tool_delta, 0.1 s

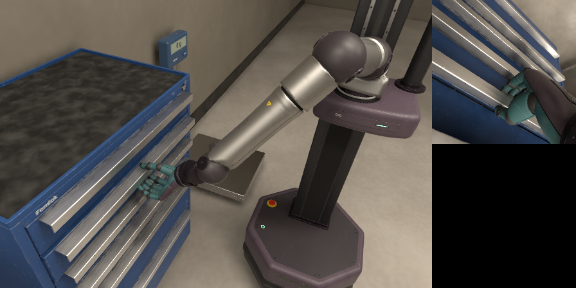R -167 596 638, -91 0 41, 0 100 0, 11, tips 15 28 124, 21 57 126, 4 51 125, -13 54 124, -28 64 109. Camera 659, 3 61 79, 100 -5 0

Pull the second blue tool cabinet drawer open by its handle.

R501501437500499500489t502521493i499488495m500495497r502492496l501498500
